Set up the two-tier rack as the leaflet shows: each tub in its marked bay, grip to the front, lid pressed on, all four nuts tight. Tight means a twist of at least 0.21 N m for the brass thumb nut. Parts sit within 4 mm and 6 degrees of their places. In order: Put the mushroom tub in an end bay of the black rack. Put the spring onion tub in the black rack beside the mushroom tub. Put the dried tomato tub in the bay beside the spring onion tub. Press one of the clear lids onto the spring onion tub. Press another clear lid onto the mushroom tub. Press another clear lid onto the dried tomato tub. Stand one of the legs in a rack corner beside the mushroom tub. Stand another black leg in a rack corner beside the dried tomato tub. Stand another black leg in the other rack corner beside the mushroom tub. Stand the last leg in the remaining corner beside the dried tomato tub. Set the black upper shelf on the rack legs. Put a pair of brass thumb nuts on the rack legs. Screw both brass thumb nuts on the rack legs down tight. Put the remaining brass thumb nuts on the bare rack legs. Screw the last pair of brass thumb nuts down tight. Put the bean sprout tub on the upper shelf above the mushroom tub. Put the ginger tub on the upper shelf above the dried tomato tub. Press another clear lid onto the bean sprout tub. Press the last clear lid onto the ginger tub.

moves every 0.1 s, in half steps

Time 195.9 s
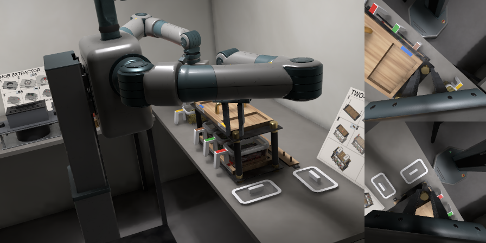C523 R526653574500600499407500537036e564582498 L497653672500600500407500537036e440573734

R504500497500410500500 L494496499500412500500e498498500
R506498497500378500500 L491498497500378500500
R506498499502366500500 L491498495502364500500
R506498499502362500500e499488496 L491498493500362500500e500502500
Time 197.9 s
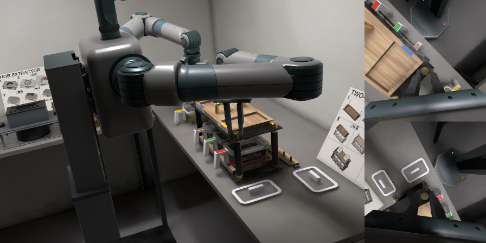C523 R527653574501600500406501534028e564582498 L496653672499600500406499534027e440572734

hold
R493500497500506502500
hold
R493500497500504502515 L502498498502504498514
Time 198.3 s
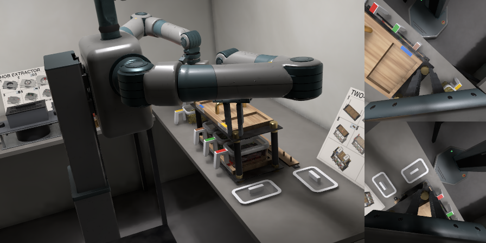C523 R527653574501600500407501537027e564582498 L496653672499600500407499536027e440572734

R493500497500502502509 L502498498502504498509
hold
hold
R500496498 L499494496
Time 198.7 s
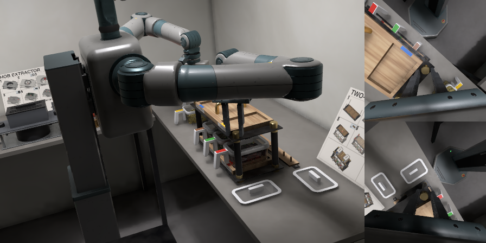C523 R526653574500600500407500537036e564582498 L497653672500600500407500537036e440572734

R500476498 L498476498
R501454496 L496452503
R516440483500496500500 L492438526500496500500
R539442465500490500504 L487438555500490500503
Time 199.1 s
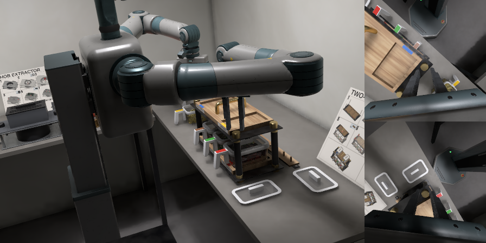C523 R528646573500600500407500536036e564578497 L496646674500600500407500537036e438570734

R571464440500480500500 L481460594500482500500
R596492419500474500504 L476488624500476500504
R608518407500470500500 L470514641500472502500
R610532405500470500504e456518382 L469528647500470502503
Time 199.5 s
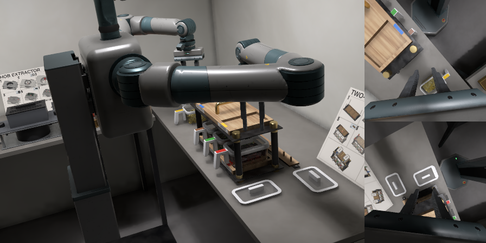C523 R544645560499600500403499522048e559577479 L492644695500600499403500523046e420572736

R610542405500468498500 L468532651502470500500
R610548407500468498500 L466534651502472500504
R611556409500468498500 L464534652502472500500
R609564413500470498500 L468534651502472500504
